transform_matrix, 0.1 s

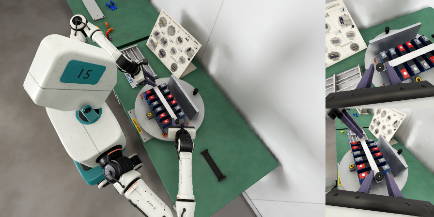R 432 -177 186, 43 57 -70, 80 -60 0, 42. L 465 113 187, 54 -21 -82, -36 -93 0, 42. Base. Camera 106 -384 1096, 30 31 -90, 81 -59 6
right matrix: 0.418 0.802 0.426 0.432 0.564 -0.597 0.570 -0.177 0.712 0.002 -0.702 0.186; gripper: 0.042
left matrix: 0.762 -0.359 0.538 0.465 -0.293 -0.933 -0.208 0.113 0.577 0.001 -0.817 0.187; gripper: 0.042
base: 0.000 0.000 0.000

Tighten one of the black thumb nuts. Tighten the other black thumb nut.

right matrix: 0.424 0.803 0.420 0.432 0.577 -0.597 0.558 -0.176 0.698 0.005 -0.716 0.186
left matrix: 0.772 -0.359 0.524 0.465 -0.298 -0.933 -0.201 0.113 0.561 -0.001 -0.828 0.186
